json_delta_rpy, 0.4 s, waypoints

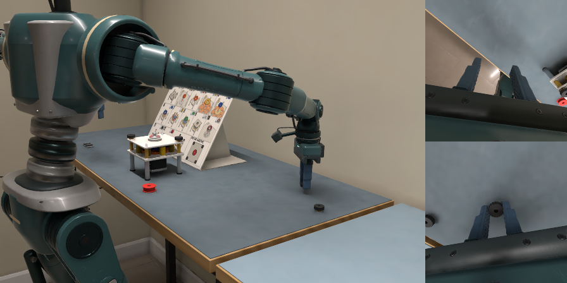R 556 -332 28, 0 0 -100, 63 77 0, 24. L 296 374 162, 0 0 -100, 34 -94 0, 50. Base. Camera -480 -1050 455, 67 71 -24, 73 -69 0

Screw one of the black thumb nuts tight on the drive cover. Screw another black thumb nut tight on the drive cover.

{"right": {"position": {"x": -26.6, "y": 51.9, "z": 70.4}, "rotation": {"roll": -0.1, "pitch": -0.3, "yaw": 13.7}, "grip": 0.11}, "left": {"position": {"x": -0.1, "y": 0.0, "z": 0.0}}, "base": {"forward": -0.1, "left": 0.1, "turn_left": 0.0}}
